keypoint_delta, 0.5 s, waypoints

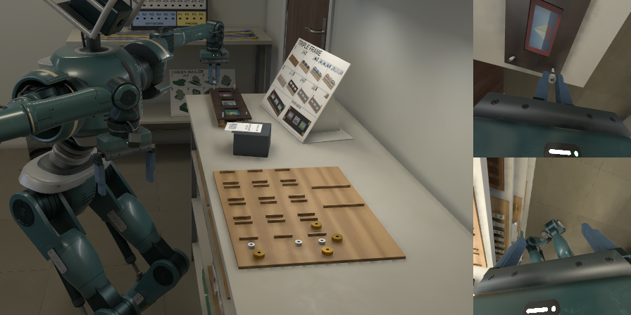R -233 572 1189, 0 100 0, -79 0 -62, 110. L -75 639 2310, 0 100 0, -98 0 -21, 14. Base. Camera 1513, 1 39 92, 100 -3 0

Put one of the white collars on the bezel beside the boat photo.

R500501499501499502501500502 L501502498506501501493501498 B500500500
